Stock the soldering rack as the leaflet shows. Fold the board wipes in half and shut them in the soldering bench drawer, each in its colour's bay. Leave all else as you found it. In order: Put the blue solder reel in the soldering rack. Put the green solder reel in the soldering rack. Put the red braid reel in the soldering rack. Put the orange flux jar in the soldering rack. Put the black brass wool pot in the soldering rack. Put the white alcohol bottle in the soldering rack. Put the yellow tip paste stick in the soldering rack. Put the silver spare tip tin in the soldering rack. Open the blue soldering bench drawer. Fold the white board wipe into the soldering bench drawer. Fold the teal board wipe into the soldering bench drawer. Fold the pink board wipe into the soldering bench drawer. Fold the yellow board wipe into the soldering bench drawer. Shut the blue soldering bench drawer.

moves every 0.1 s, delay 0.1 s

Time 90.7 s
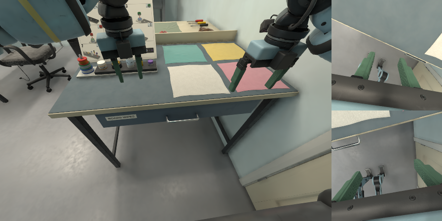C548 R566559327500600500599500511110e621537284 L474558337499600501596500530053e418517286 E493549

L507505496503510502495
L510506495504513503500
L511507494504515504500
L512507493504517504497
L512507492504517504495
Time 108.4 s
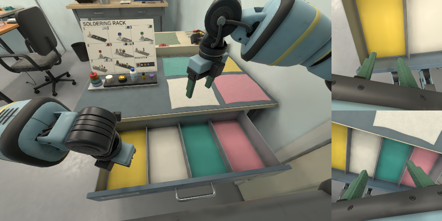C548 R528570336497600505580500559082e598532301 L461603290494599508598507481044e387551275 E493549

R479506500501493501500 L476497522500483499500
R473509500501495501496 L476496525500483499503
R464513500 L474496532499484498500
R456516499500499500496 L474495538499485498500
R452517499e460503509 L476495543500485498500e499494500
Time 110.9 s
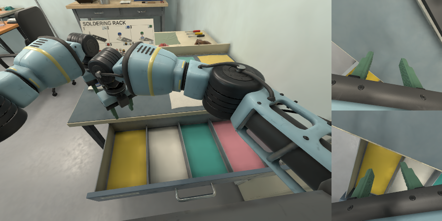C548 R459595334493599508575500566056e535541303 L432596364501600500575500566056e412544289 E493549

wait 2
B502501497
B505502488
B510503474
B514504460
B519504449
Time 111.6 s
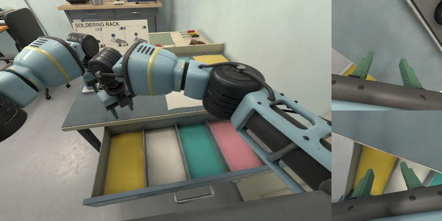C548 R459595334493599508575500566056e535541303 L432596364501600500575499566056e412544290 E493549

B523505439
B525506432
B527507427
B528507425
B528507425
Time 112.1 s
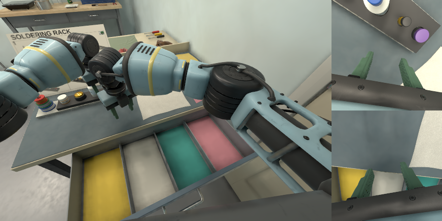C548 R459595334493599508575500566056e535541303 L432596364501600500575500566056e412544289 E493549

B526506428
B524506434
B522505442
B518505451
B513504462
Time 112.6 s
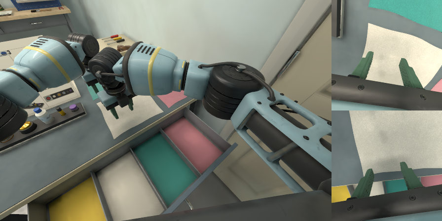C548 R459595333493599508575500567056e535541303 L432596364501600500575500566056e412544289 E493549

B508502476
B504501490
hold
hold
hold
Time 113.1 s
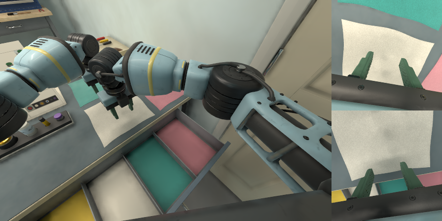C548 R459595334493599508575500567056e535541303 L432596364501600500575500566056e412544289 E493549

hold
hold
hold
hold
E507499
E530493
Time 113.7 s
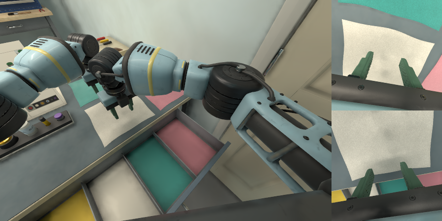C548 R459595334493599508575500566056e535541303 L433596364501600500575500566056e412544290 E493549

E559486
E582481
E585480
E565485
hold
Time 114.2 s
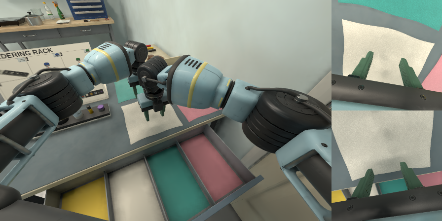C543 R498597341496599510594500535056e558543285 L484597379501600500594500535056e438546316 E514544

hold
hold
hold
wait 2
R500501500 L500501500
R500506500 L500506500
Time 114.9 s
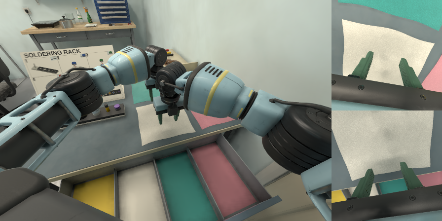C542 R504597341497599510595500530056e561543281 L492598379501600500595500530056e443546319 E517543

R500512499499501500500 L500512500500501500500
R499519499 L500519500
R498523499498501499500 L501523500500501500500
R499524499498502499500 L501524500500501500500
R499521499 L501520500500501500500
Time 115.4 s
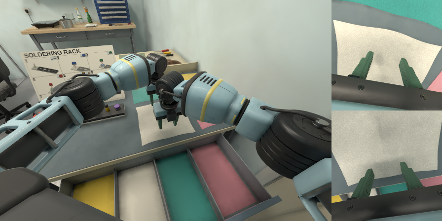C542 R503608340498600507596500528056e559548281 L492609379501600500596500528056e444551319 E517543

R499515499499501500500 L500515500
R500509500 L500509500
R500507500 L500507500
R500507500 L500507500
R500506500 L500507500
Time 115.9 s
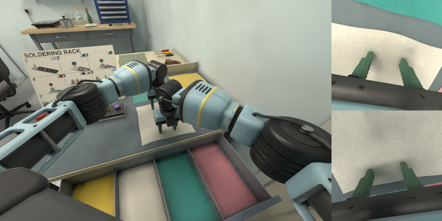C542 R503613340498600506596500527056e558552281 L492613379501600500596500528056e444554318 E517543

R500505500 L500506500
R500504500 L500505500
L500505500500501500500
hold
hold
